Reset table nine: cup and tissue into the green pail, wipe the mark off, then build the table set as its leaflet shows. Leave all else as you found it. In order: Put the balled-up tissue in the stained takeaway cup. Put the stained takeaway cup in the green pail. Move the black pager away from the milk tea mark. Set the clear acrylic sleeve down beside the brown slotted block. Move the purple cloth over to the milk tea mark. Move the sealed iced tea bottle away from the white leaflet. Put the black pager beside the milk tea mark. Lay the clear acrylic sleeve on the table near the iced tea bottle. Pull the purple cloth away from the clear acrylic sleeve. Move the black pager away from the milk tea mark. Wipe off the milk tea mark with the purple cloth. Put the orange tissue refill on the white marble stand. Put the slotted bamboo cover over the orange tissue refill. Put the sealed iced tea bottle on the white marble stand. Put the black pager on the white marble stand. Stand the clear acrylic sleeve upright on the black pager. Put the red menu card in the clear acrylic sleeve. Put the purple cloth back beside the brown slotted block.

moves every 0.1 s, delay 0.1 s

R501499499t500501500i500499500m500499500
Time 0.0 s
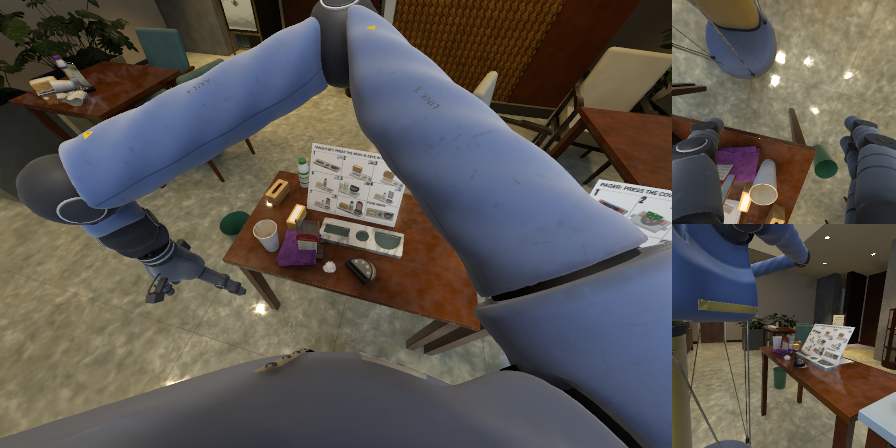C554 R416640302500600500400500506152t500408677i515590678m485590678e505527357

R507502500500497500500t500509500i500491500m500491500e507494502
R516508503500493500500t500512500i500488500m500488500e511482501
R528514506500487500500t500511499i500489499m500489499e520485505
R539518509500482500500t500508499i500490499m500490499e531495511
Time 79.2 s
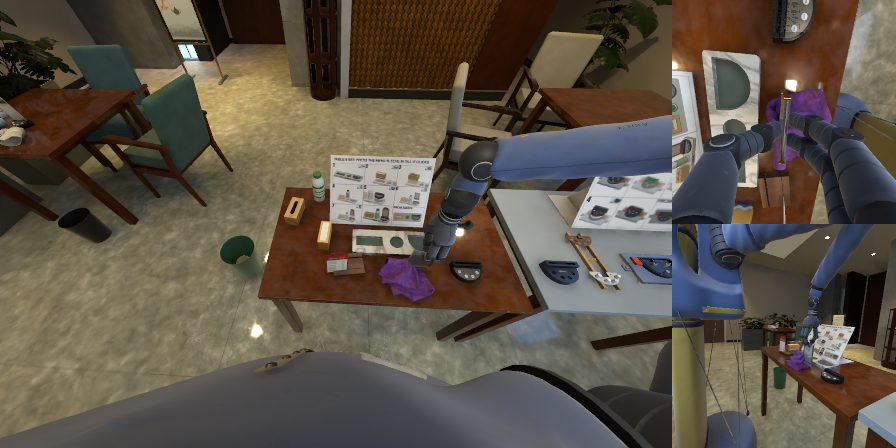C554 R580668346499600497497497400002t500487676i515512677m485512678e671536314

R509500499
R510500499
R510500498500500499500
R509499498e505499492
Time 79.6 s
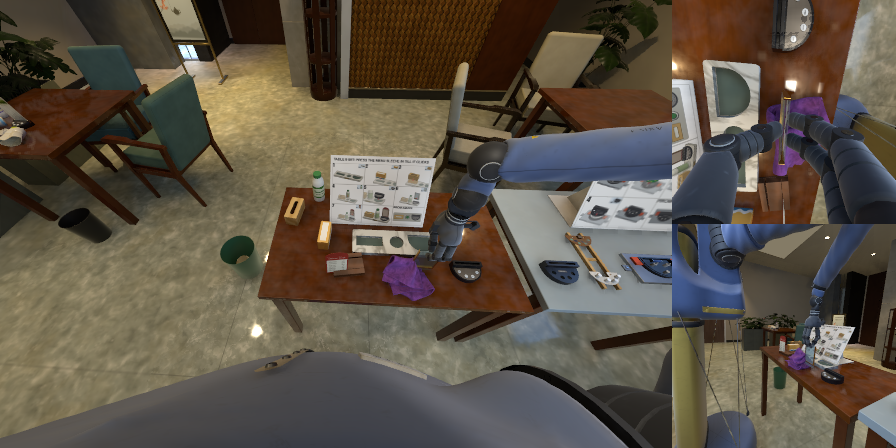C554 R584668346498600497497497400002t500487676i515512677m485512678e674536309

R509499499e505497492
R510500499e505501491
R510500499
R509499499500499499500
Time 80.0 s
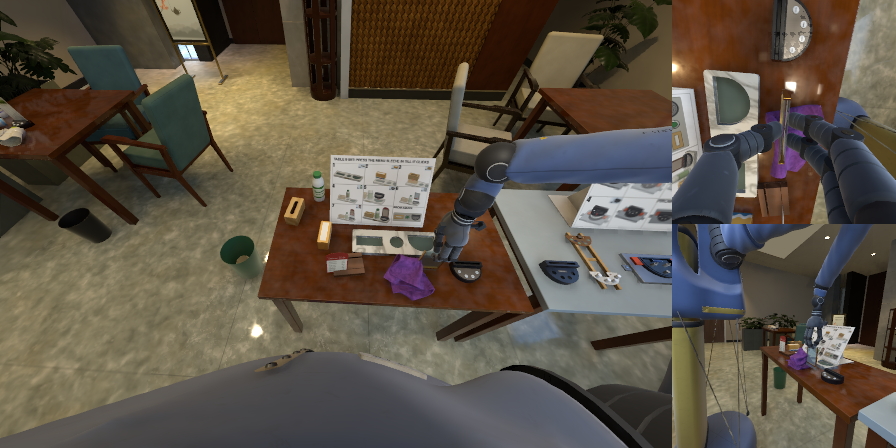C554 R589668346499600497497497400002t500487676i515512677m485512678e676536306

R509498498
R509498498500500499500
R510499499
R509499499
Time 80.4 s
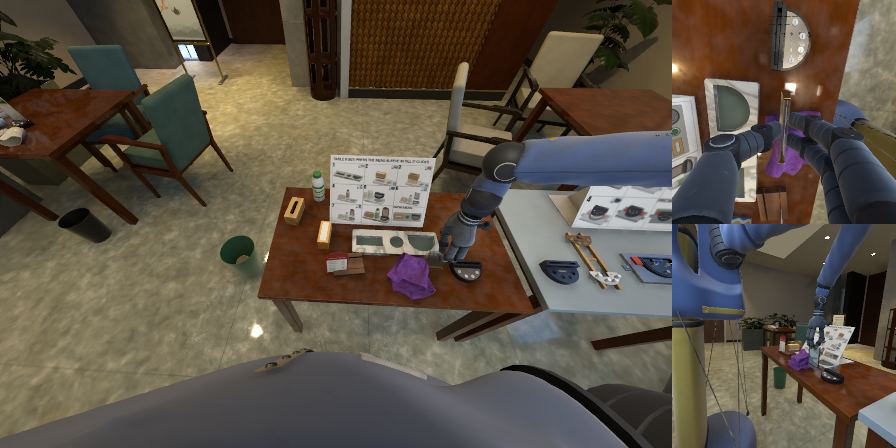C554 R593668345499600497498497400002t500487676i515512677m485512678e678536302

R505499499
hold
hold
hold
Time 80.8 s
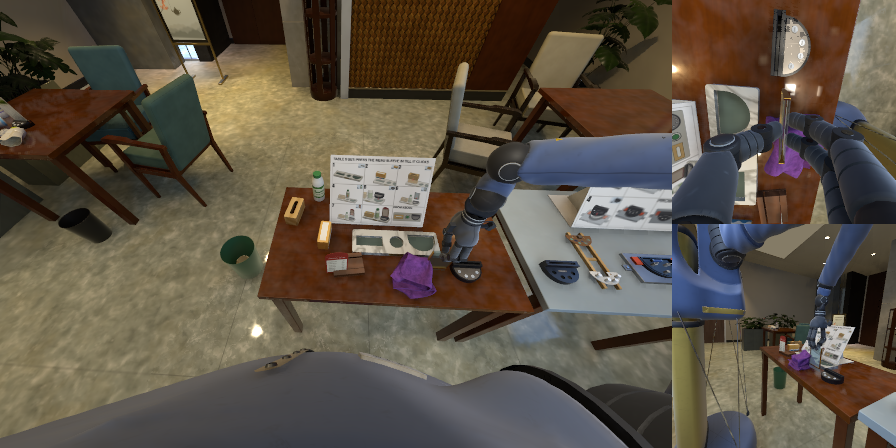C554 R596668346500600497498497400002t500487676i515512677m485512678e680537300

hold
hold
R498493500500497500500
R497488501500495500500
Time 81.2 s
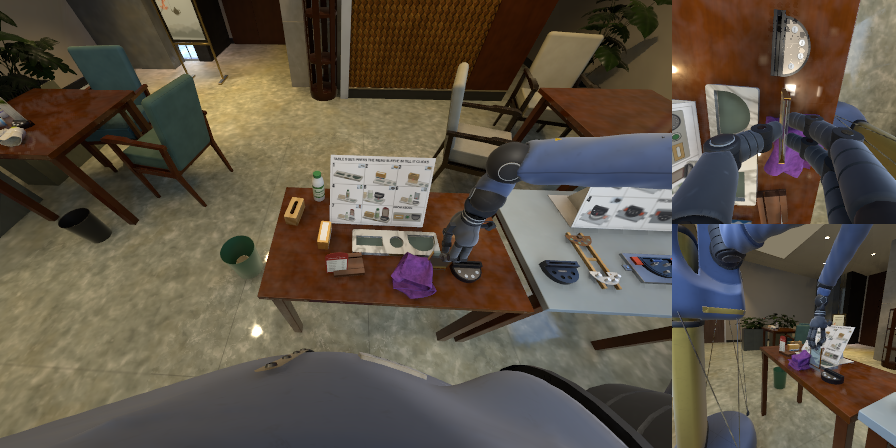C554 R596668346500600497499497400002t500487676i515512677m485512678e680536300

R497487503500493500500
R497489503500490500500
R497492505500484500500e496493504
R497496507500478499500
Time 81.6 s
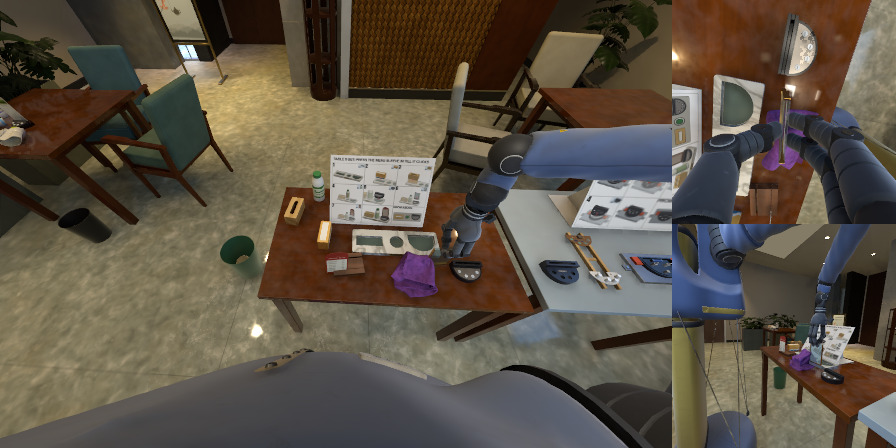C554 R595664347500600497509497400002t500487676i515512677m485512679e679534300

R497498508500472500500
R496498508500469500500
R495498508500469500500e495497508
R495498507500471500500e493496509
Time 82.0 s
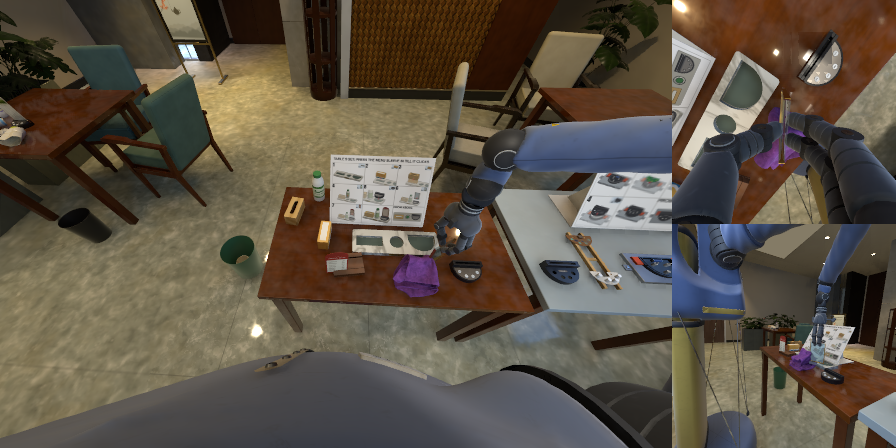C554 R594663351502600497553497415002t500487676i515512677m485512679e677532304

R497498505500477500500e497498504
R499499502501483500500e502500498
R503499500501491500500
R507498498500497500500
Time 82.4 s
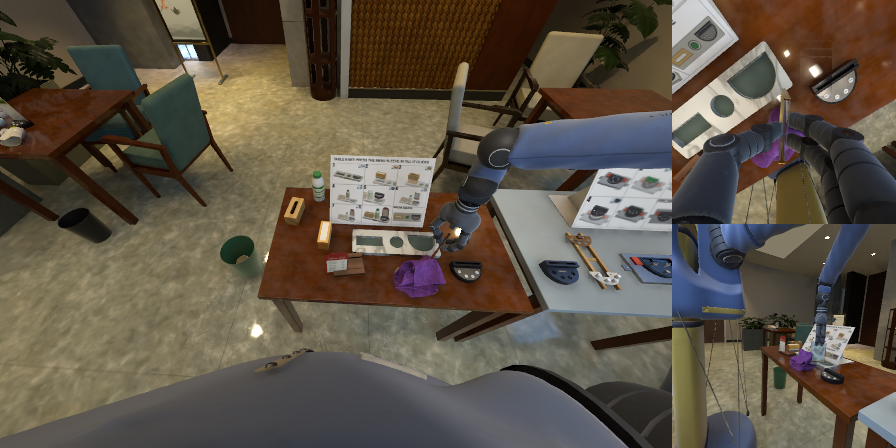C554 R593664353502600498577497436002t500487676i515512677m485512679e675531307

R509498498
R509498498
R508498499
R508498499
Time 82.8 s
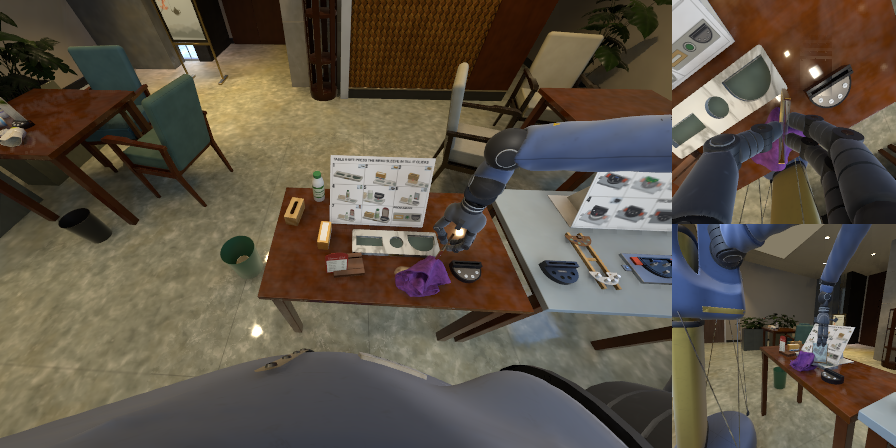C554 R597664353502600498577497437002t500487676i515512677m485512679e677531303

R509498498
R509498498
R509498498
R508498498
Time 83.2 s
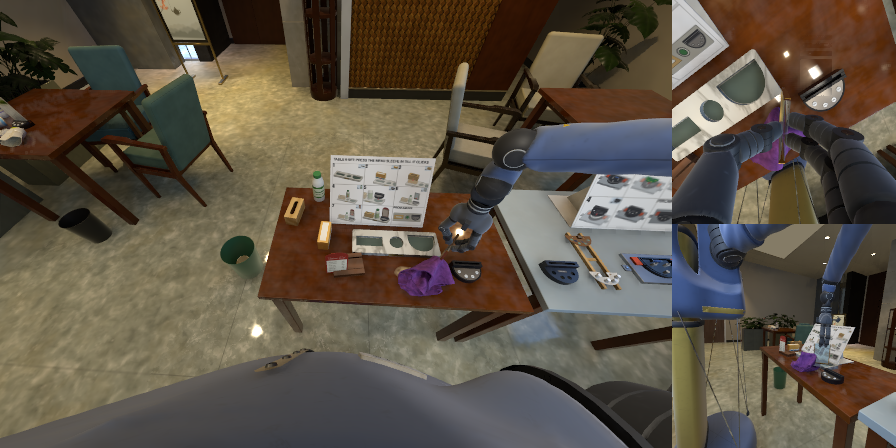C554 R602664352502600498577497437002t500487676i515512677m485512679e679532299

R504498499
hold
R499499499
hold
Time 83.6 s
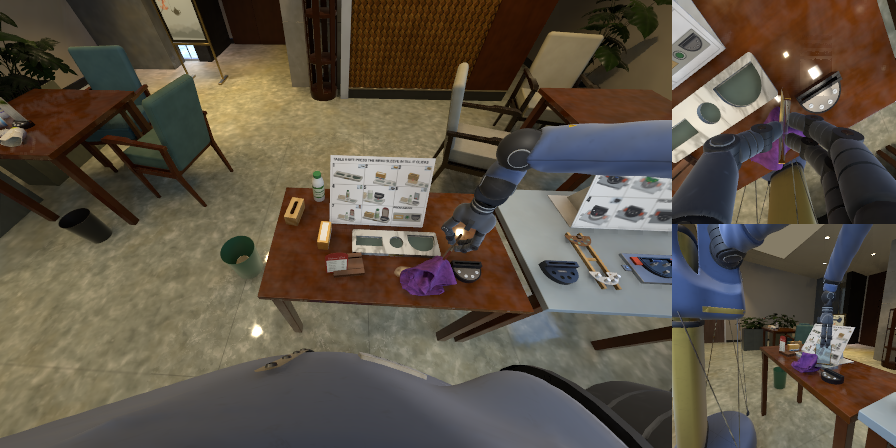C554 R603664352502600498577497437002t500487676i515512677m485512679e680532297

R499498499
hold
hold
R499497499
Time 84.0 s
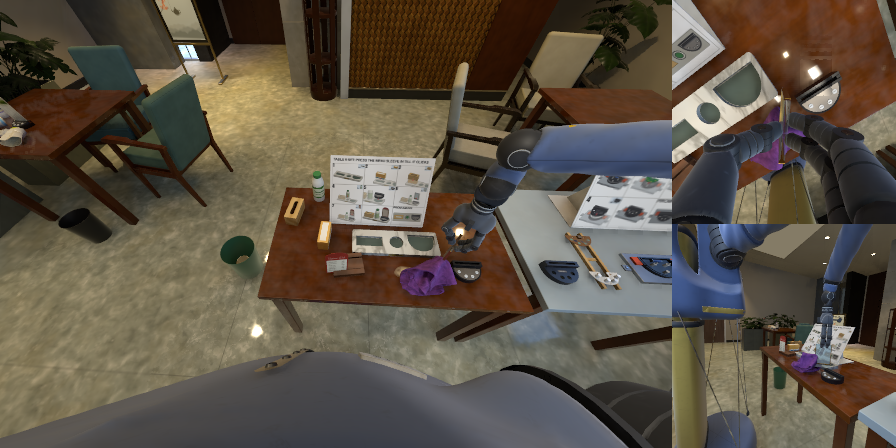C554 R604664352502600498577497437002t500487676i515512677m485512679e681532297

hold
hold
hold
hold
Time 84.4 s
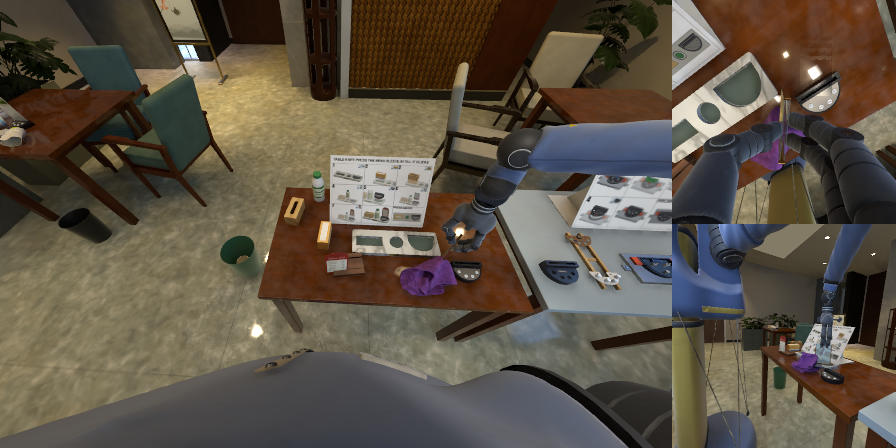C554 R604663352502600498577497437002t500487676i515512677m485512679e681532297

R498488498500502500500
R497476497500503500500e502489493
R497469497500504500500
R496467497499505500500
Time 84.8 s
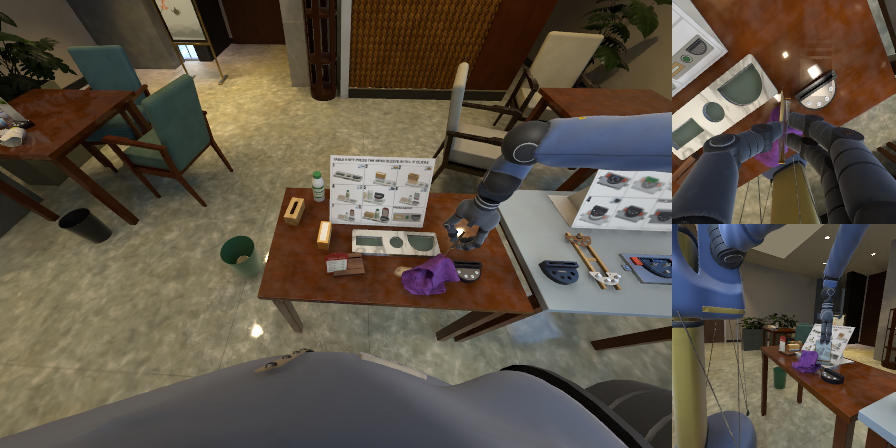C554 R603657352502600498575497434002t500487676i515512677m485512679e681530296

R496467496499505500500
R496468496500506500500
R495468494499511500500e501487491
R494467492499517500500e499485492
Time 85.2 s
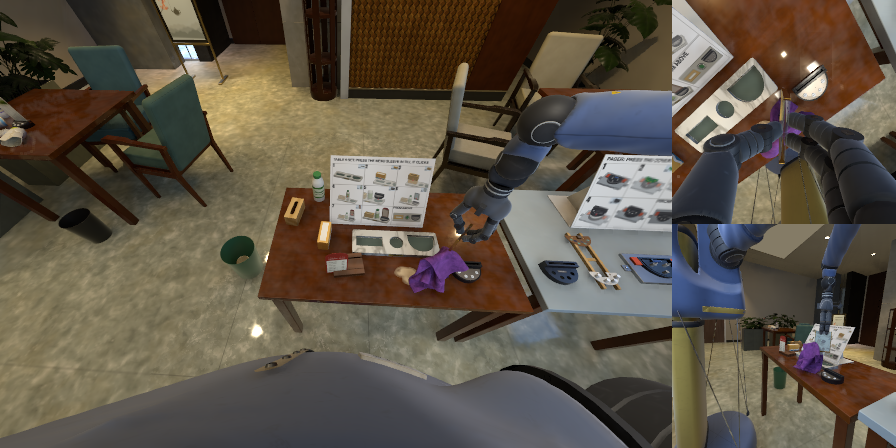C554 R602644350502600498569497427002t500487676i515512677m485512679e682525292

R492465491499524500500
R491463488499530500500
R490463487499533499500
R490463486499534499500e502487489
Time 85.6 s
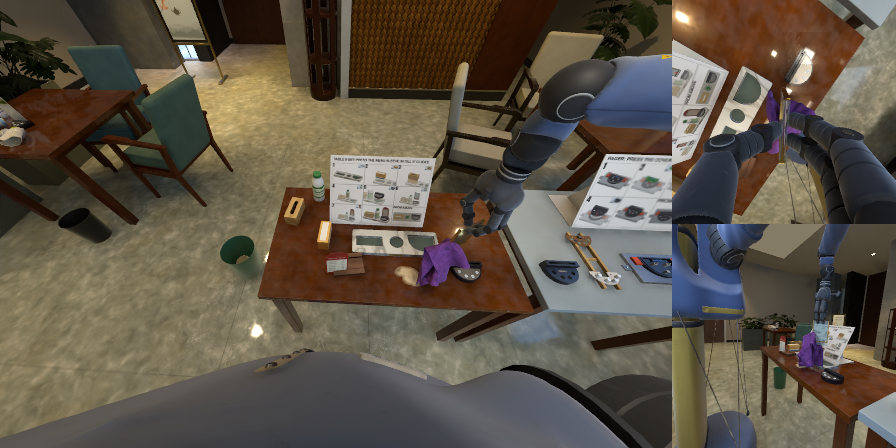C554 R599628346501600497536497407002t500487676i515512677m485512679e683518287

R489463486499534500500e504488486
R489463486499534500500e504490486
R490463486499534500500e503489486
R490463486499534500500e502488486
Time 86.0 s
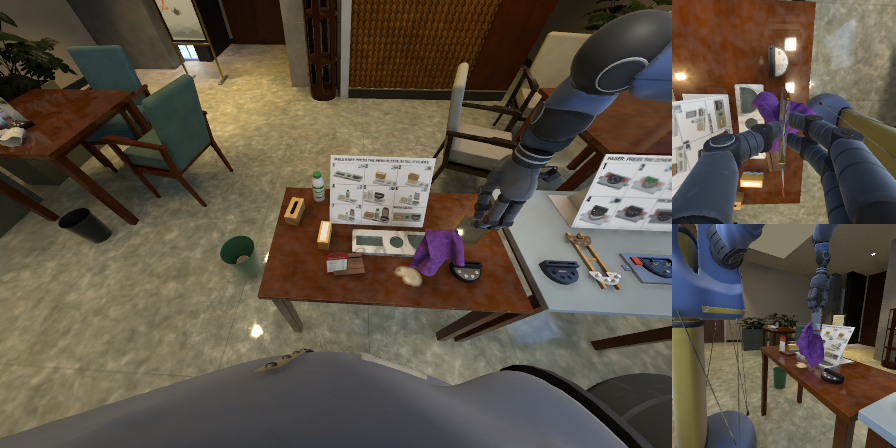C554 R595613340499600497484497401002t500487676i515512677m485512679e683512283

R490465487499532500500e501485486
R490468488499529500500e499483487
R492474491499522500500e499482487
R494483493499515500500e499484488
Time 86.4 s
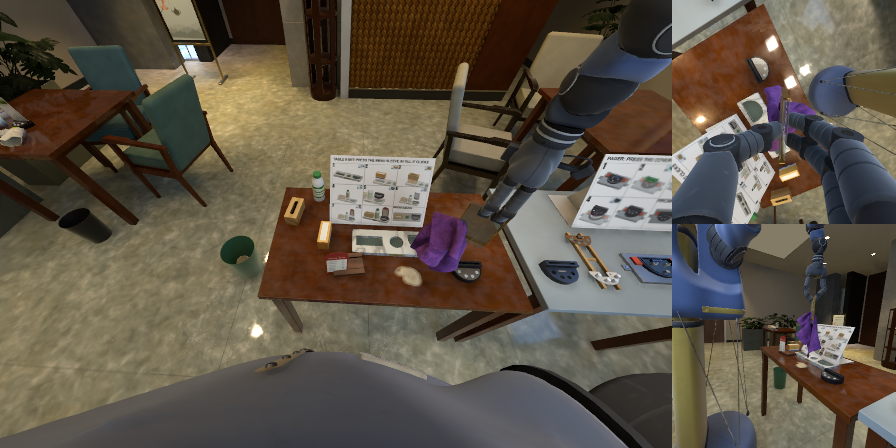C554 R592598335498600498442497419002t500487676i515512677m485512679e683505277

R497491496500508500500e500491490
hold
hold
hold
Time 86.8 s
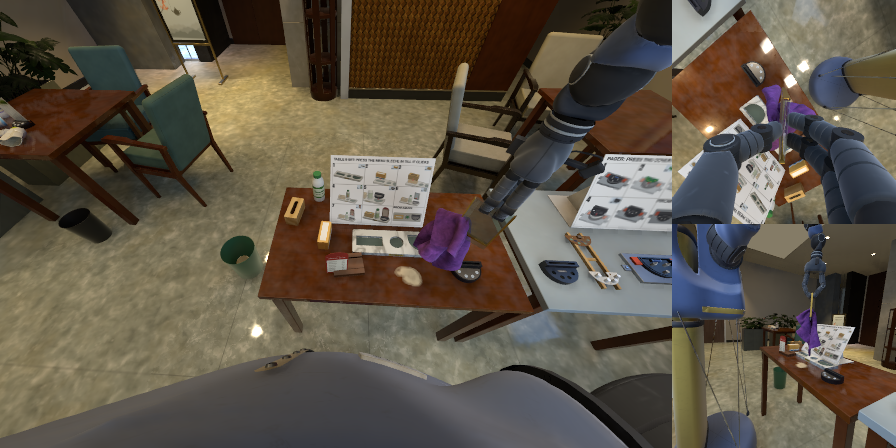C554 R592596333498600498434497425002t500487676i515512677m485512679e682499274

hold
hold
R497498498
hold
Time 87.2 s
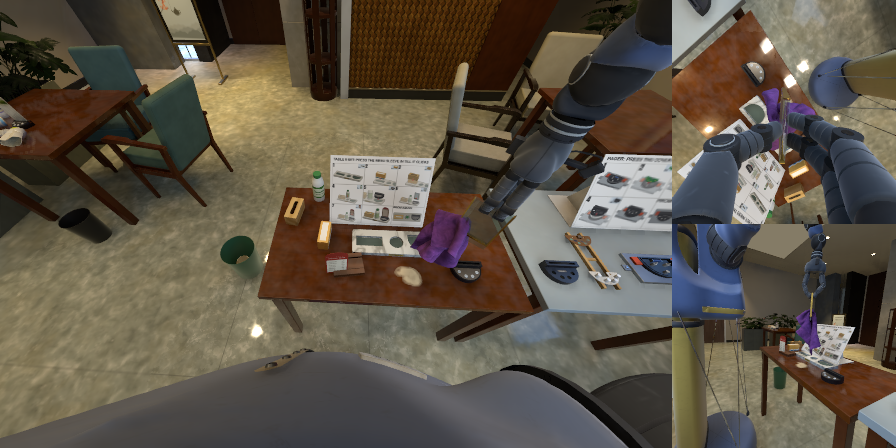C554 R591596333497600498434497425002t500487676i515512677m485512679e682499274

hold
hold
hold
hold
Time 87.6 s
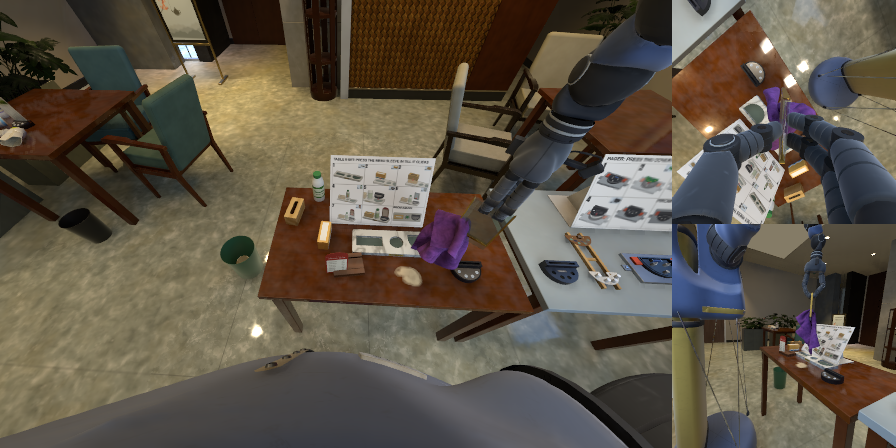C554 R591596333497600498434497425002t500487676i515512677m485512679e681499275

hold
hold
hold
hold
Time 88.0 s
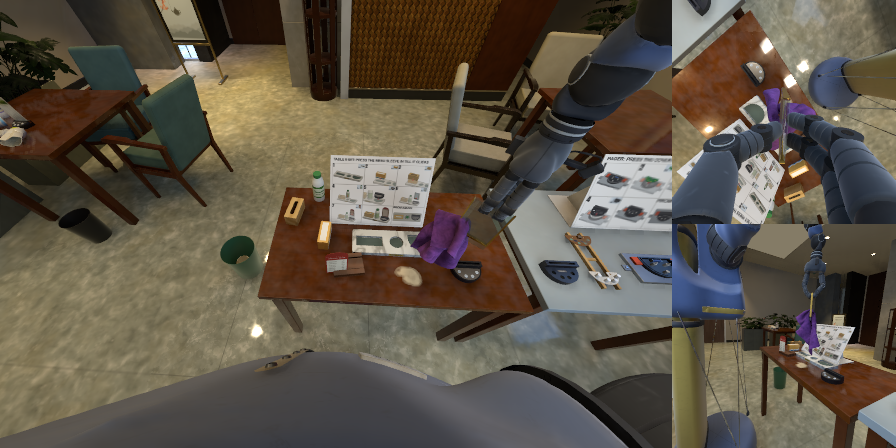C554 R591596333497600498434497425002t500487676i515512677m485512679e681499275

hold
hold
hold
Rm500480491
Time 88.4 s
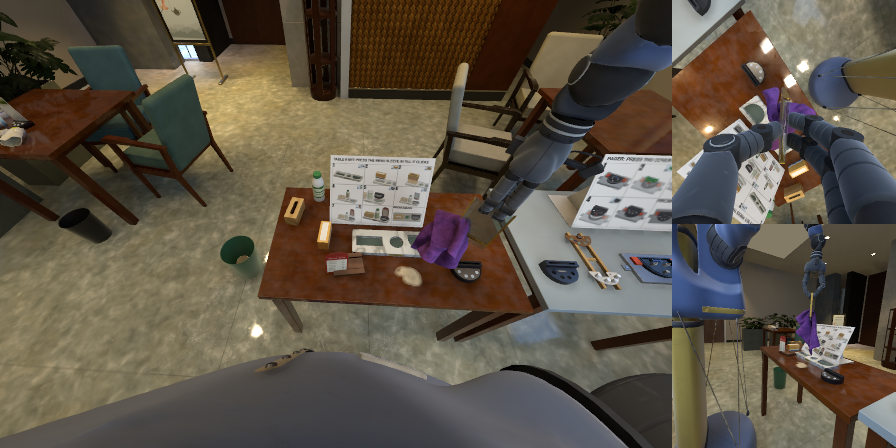C554 R591596333497600498434497425002t500487676i515512677m485512679e681499275

hold
hold
R496500498500507500500e500498496
R493502497500515500500e497491496
